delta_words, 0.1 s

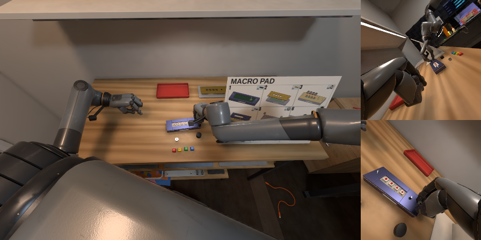R 87 557 373, 1 100 0, -21 0 98, 6, tips 17 36 124, 25 60 125, 6 58 124, -13 42 57. L -195 532 406, 53 85 6, -84 53 -9, 0, tips 23 -44 81, 23 -47 124, 6 -44 75, -13 -41 67. Head 22 56. Camera 598, 0 83 56, 100 0 0

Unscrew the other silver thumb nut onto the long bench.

R right 1 ccw 3 tipleft 1 close 6t501501500i500500500r500500500 L right 0t500500500i500500500m500500501r500500500
